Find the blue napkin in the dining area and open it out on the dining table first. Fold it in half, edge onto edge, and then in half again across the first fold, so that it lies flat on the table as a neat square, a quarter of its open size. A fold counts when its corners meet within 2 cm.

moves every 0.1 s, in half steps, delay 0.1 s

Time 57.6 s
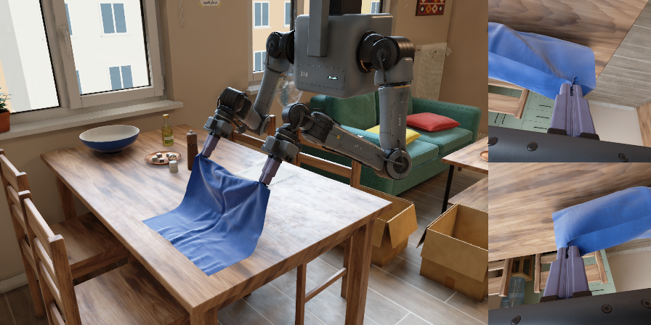C521 R467620573456583465563501422002e514615667 L516620513456583465563501422002e617617543

R558562546508500490500 L558564546510500488500e565496517
R552562544508500490500 L554562544510500490500e561494516
R550560542508500488500 L550558544508500490500e555492514
R551556538508500488500 L551556538508500488500
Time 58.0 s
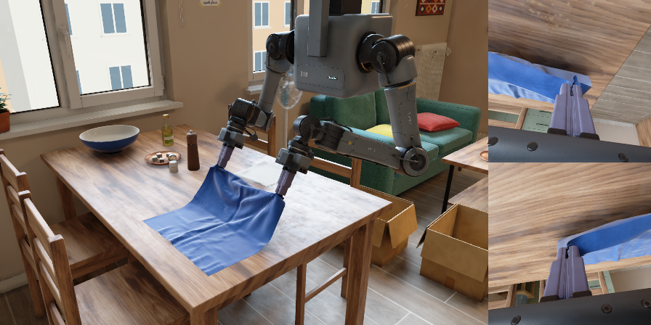C521 R480634583463588470563501422002e520615681 L529634523463588471563501422002e633616547

R549556538510500488500 L549556536508500488500
R544554540510500488500 L544556540508500488500
R545554536508500488500 L545554538508500488500
R547554536508500488500 L547552536510500488500
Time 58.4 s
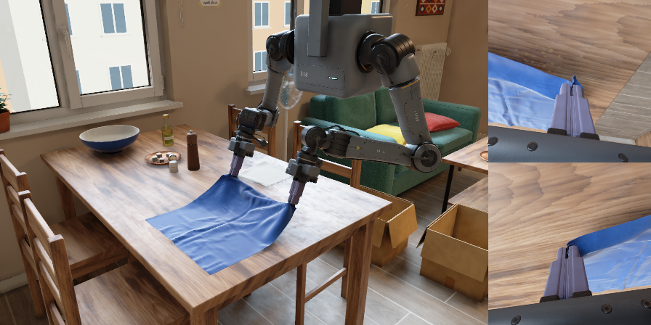C521 R491647592471593477563500422002e527614690 L539647532471593477563500422002e643614549

R545552536508500488500 L545552536510500488500
R539546536510500488500 L541548534511500486500
R535540529513500486500 L535540527511500484500
R529534525513500484500 L531532523511500484500
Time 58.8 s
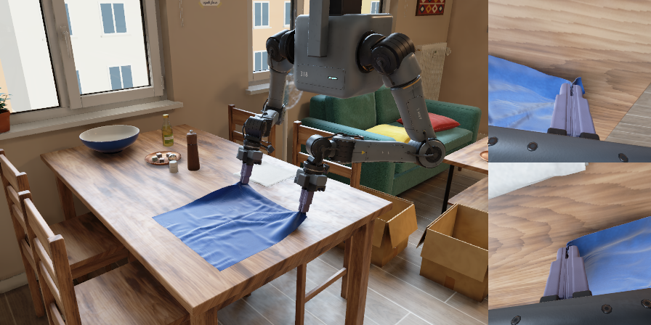C521 R500658599480597484563500422002e535612695 L549658539480597485563501422002e649612556

R525530523513500482500 L529528521513500484500
R525526521513500482500 L527526517513500482500
R521522519513500486500 L521522517511498484500
R510512510508500492500 L512512508506500490500
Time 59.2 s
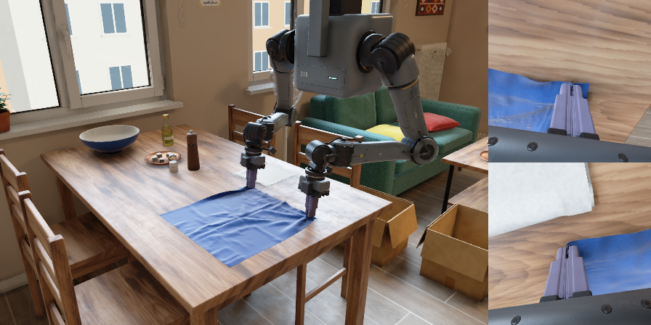C521 R506664604493599493563499422002e547614691 L555664544492600494563500422002e648613567

L504504502
hold
hold
hold
R500504500500502500511 L500502500
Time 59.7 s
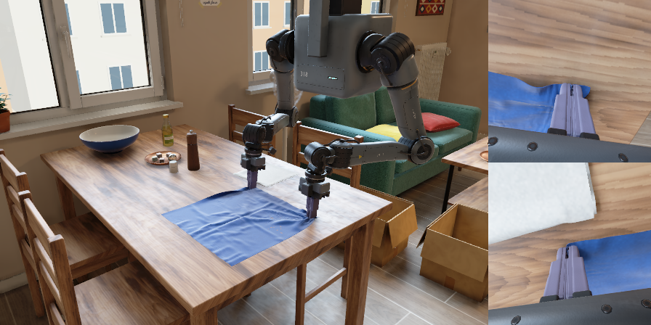C521 R507665605495600496563500423002e548614689 L556665545495600496563500422002e647614570

R500506500 L500506500
R500506502500500500500
R498506502
R498506504
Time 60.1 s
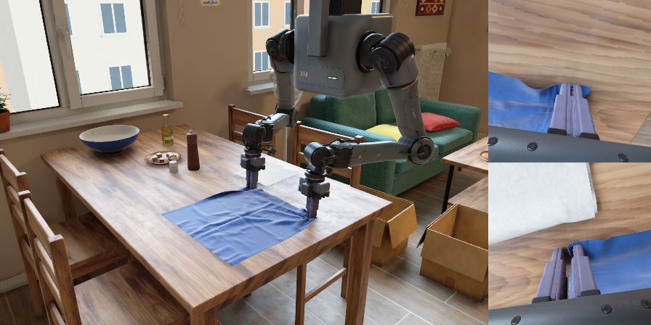C521 R506665605495600496563500422013e548614689 L556665545495600496563500422002e646614570

R496506508
R492506512
R489506518
R485506521
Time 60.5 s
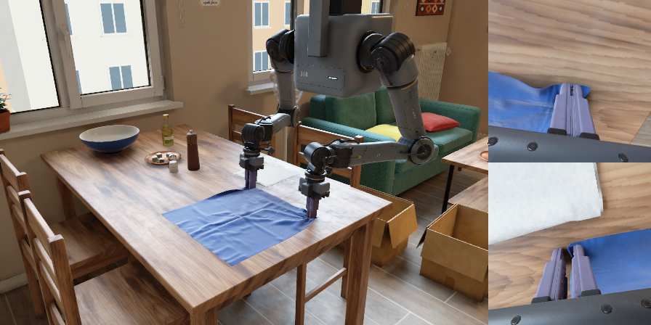C521 R505665607495600495563499422013e550614689 L556665545495600496563500422002e646614570

R485506521
R483506521
R483506523
R483506527
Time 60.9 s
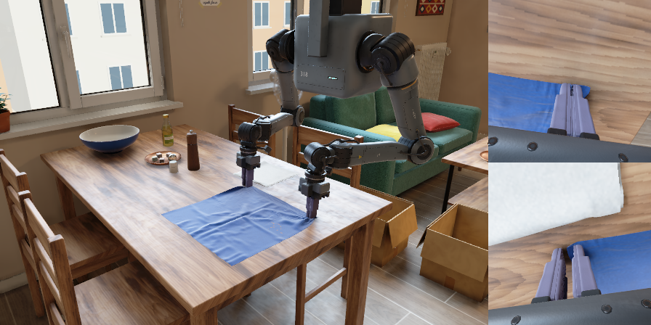C521 R502665611495600495563499422013e554614689 L556665545495600496562500422002e646614570

R483502527
R489488514502500500500
R502472496
R515466477498500506500
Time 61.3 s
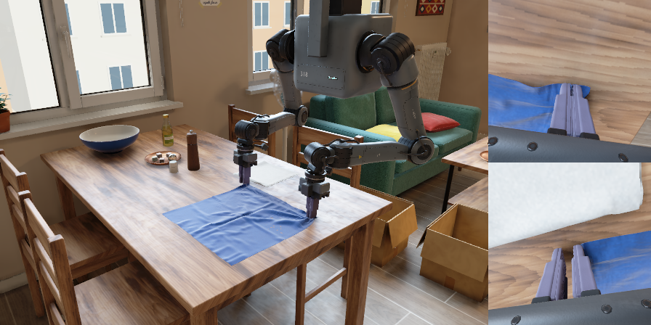C521 R500663614496600496563499422013e558613688 L556665545495600496563500422002e646614570

R527472467494500510500
R527480467492500512500
R523484471492500510500
R515490483
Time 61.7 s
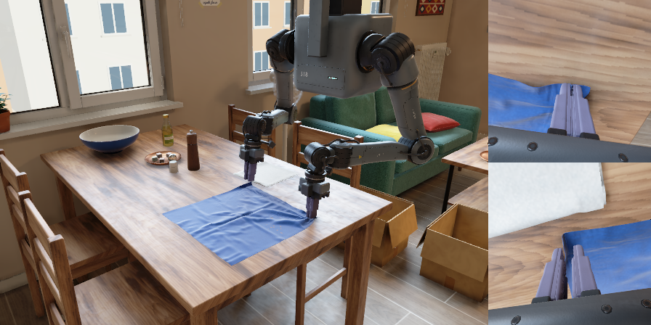C521 R505658608488599491563501422013e548612695 L556665545495600496563500422002e646614570

hold
hold
hold
R508514492506500492500
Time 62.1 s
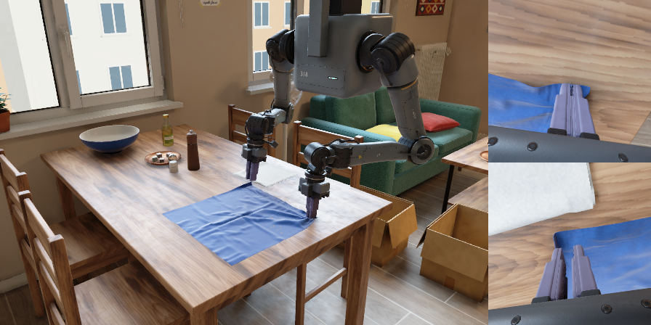C521 R506657606487599490563500422013e544612696 L556665545495600496563500422002e646614570

R517528485511500486500
R517530483511500486500
R510528492508500490500
R502524504504500494500
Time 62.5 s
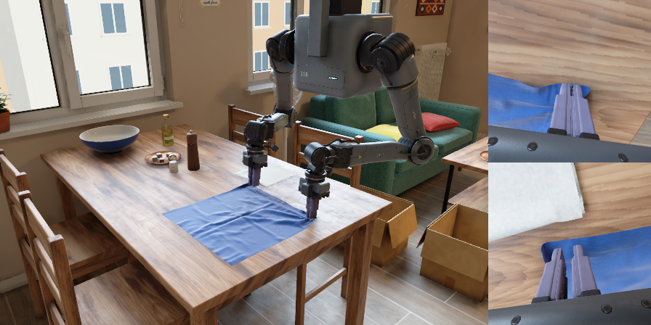C521 R509662603496600497563500422013e547615689 L556665544495600496563500422002e646614570

R492518512
R485508519
R483502523
R483502523
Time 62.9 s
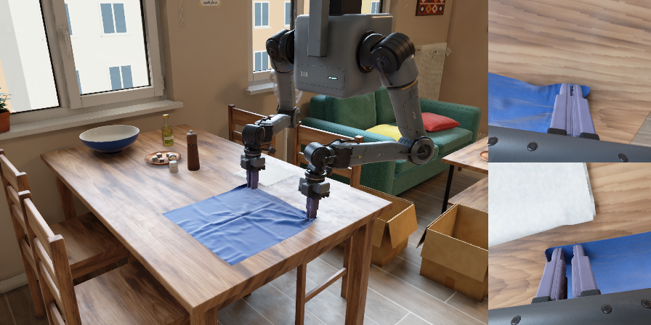C521 R507665606498600498563500422013e550615687 L556665544495600496563500422002e646614570

R483502523
R485504519
R489508514
R494508508 L502506500500498500500
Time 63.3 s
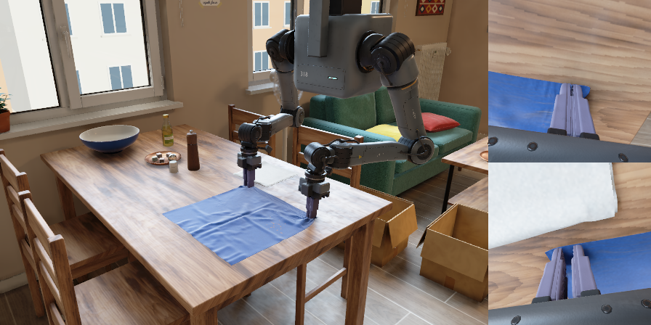C521 R504665610498600497563499422012e554614687 L556665544495600496562500422002e646614570

hold
hold
R500488504500500504500
R500466500496500508500
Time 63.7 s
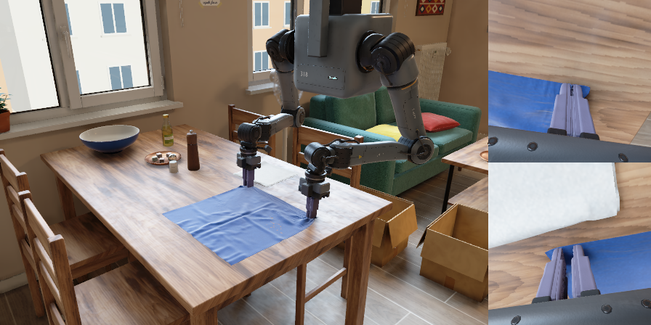C521 R503665610498600497563499422013e555614687 L556665544495600496563500422002e646614570

R502456492489500514500
R506462488487500518500
R506478494492500512500
R502492496496500504500
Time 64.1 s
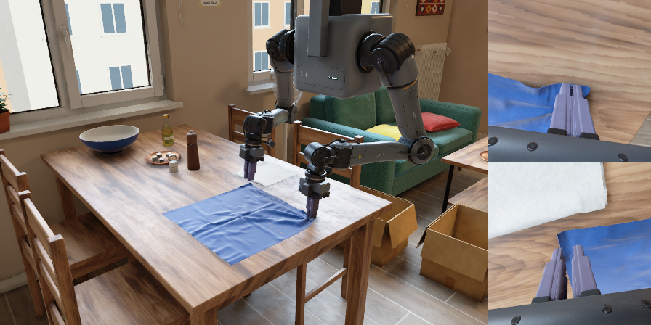C521 R504657609487599491563501422013e548612696 L556665544495600496563500422002e646614570

hold
hold
hold
hold
hold
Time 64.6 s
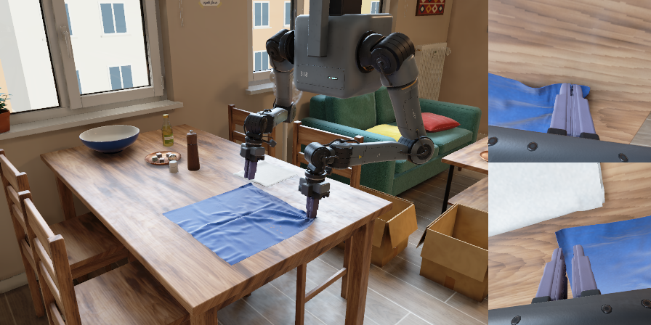C521 R504656608487599489563500422013e547611697 L556665544495600496563500422002e646614570

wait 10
R500500502500500500510 L502506500500500500521
hold
hold
hold
hold
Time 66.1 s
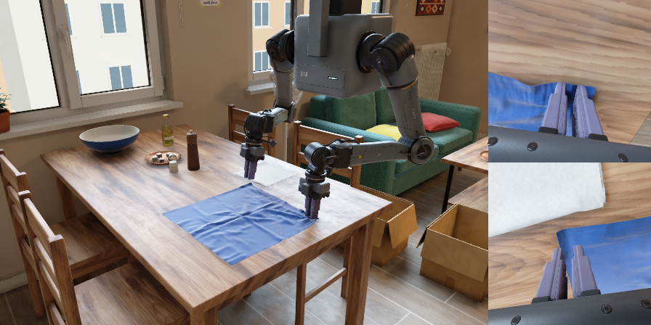C521 R504656609487599489563500422013e547611697 L556665544495600496563500422020e646614570

hold
hold
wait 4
L504504496
L506504492
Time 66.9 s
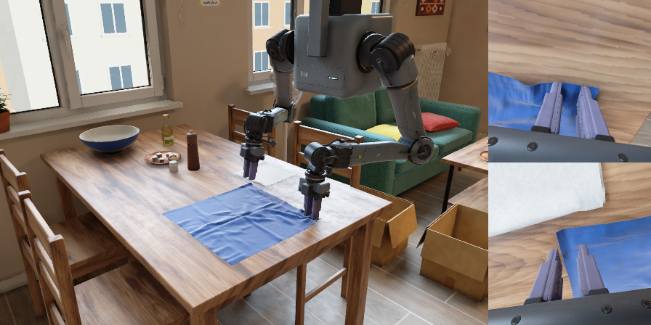C521 R504656609487599489563500422023e547611697 L556665544495600496563500422022e646614570

L508506490
L510504490
R498494498498498504500 L508486494496500504500
R494488494496498508500 L502464496492502510500
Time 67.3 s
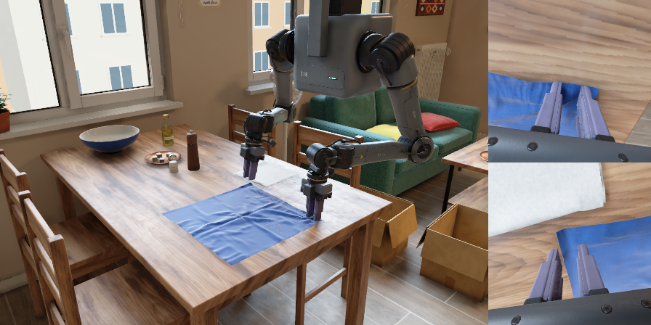C521 R504656609486598489563500422023e547611697 L558665542495600496563500422023e647613572

R479484483496490510500 L485454483490510512500
R459482472498480510500 L467456465488522510500
R445482462502472510500 L454466450486530505500
R440486458504466512500 L450476444486532503500
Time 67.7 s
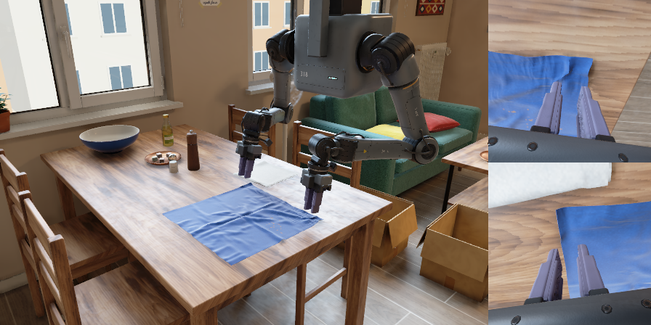C521 R498653604481597485571503429023e543612696 L553655537486598488554497416023e649613567

R438486460504466512500 L448480442488534502500
R437486462506466510500 L448480444488536502500
R438486460506466510500 L446480444486534503500
R438486456504466512500 L448480442486534503500
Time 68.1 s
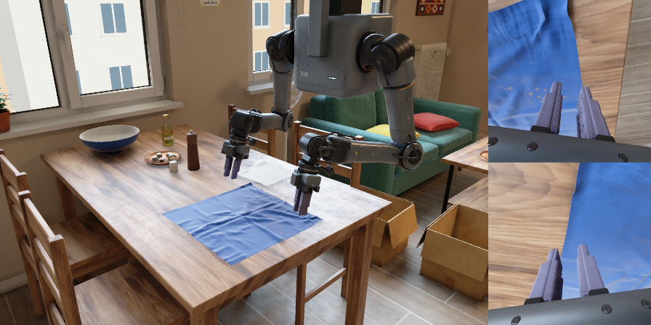C521 R484650595477596483586512451023e542617682 L542651525481597483530489405023e636617566

R440486458504466510500 L448482444488534502500
R440488460506466510500 L448484448488534502500
R440492458508466508500 L446488448490536498500
R442498456508466506500 L444496450492536496500
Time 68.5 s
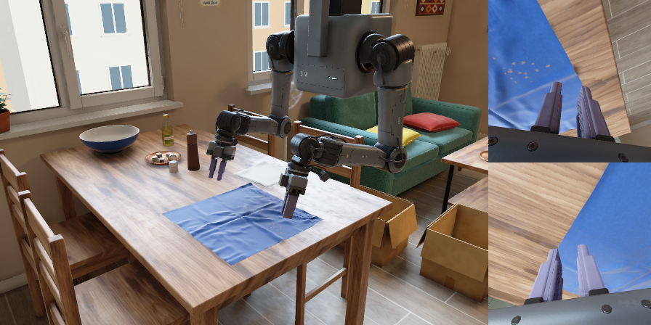C521 R471647585474595480595521476023e537619668 L530647512475595480504480402023e623619564

R444504454508464502500 L444502452494534494500
R444508456510464500500 L446506454494534490500
R446508454512466502500 L446508456496536488500
R444508456512466502500 L444508456496536488500
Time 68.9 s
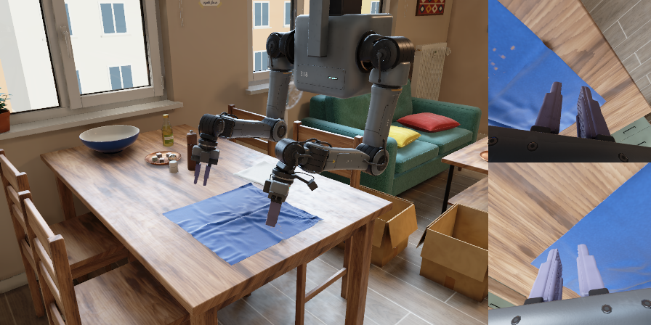C521 R458648575479596480597523504023e530619651 L518648502476596483476477406023e606619559

R444508458512466500500 L444508456496534490500
R446508456510464500500 L446508454496534490500
R446508454510464500500 L446508454496534490500
R444508456512466500500 L446508456496534490500
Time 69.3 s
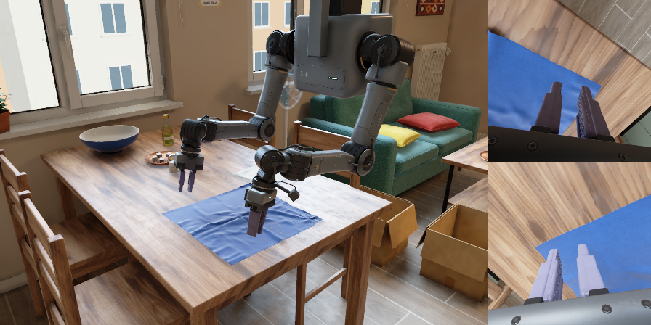C521 R446650565483597484592522532023e518614639 L505650492480597487449478417023e591614549

R446508458512466502500 L446508458496534490500
R448508458510468502500 L448508458496532490500
R457506466508474500500 L459506464498526492500
R469504477506480500500 L471504475498520494500
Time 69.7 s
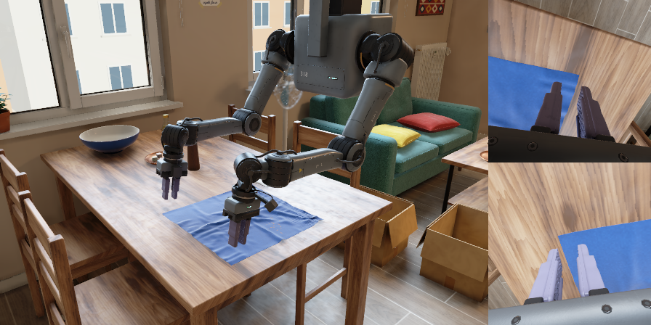C521 R434652556486598488581518556023e502605629 L493652482485598489428482433023e578606535

R484504489 L484504487
R496502498500498500500 L498502498500504500500
L502502502500502500500
hold
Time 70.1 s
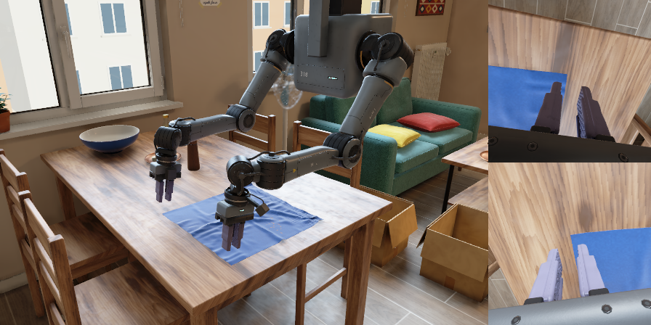C521 R431652554486599489577517562023e497600626 L491652480486599490423483438023e574601530

R500500500500500500500
R502514498504500494500 L496512502504498494500
R504532496511500486500 L496532506511498486500
R500540492515500483500 L492542508515500483500
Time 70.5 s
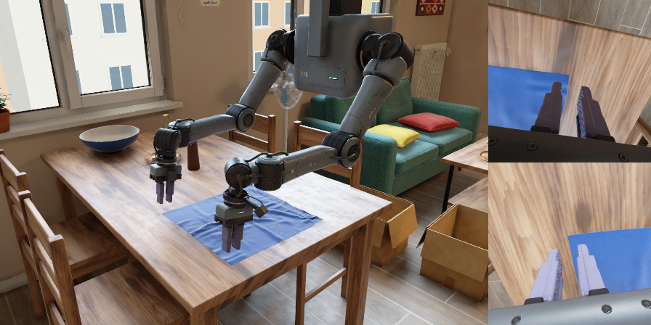C521 R431655553490599492577513562023e496599625 L490655480490599492423487437023e573600530

R500542492515498481500 L490542510515500481500
R502536496511498486500 L494536508511500486500
R502526500506500492500 L500526504506500492500
R506524502 L506524504
